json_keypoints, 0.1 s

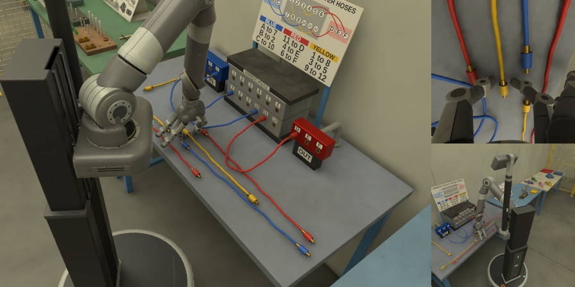R 294 336 24, -3 11 -99, -93 -38 -1, 28, tips 0 -27 176, 30 125 157, 0 25 178, -30 123 158. Base. Camera 228 -830 1026, 11 73 -67, 99 -11 5
{"arm": {"points": [298.0, 322.7, 143.4, 316.9, 344.8, 24.5, 272.0, 326.6, 23.8], "thumb": [0.0, -26.8, 176.1], "index": [30.3, 124.9, 156.7], "middle": [0.0, 24.9, 178.0], "ring": [-30.3, 123.1, 158.5]}, "base": [0.0, 0.0, 0.000]}

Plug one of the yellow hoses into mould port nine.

{"arm": {"points": [297.2, 322.4, 141.3, 313.7, 343.7, 22.5, 275.5, 328.1, 21.6], "thumb": [0.0, -20.8, 176.1], "index": [30.3, 124.3, 157.0], "middle": [0.0, 19.9, 178.0], "ring": [-30.3, 125.4, 156.9]}}
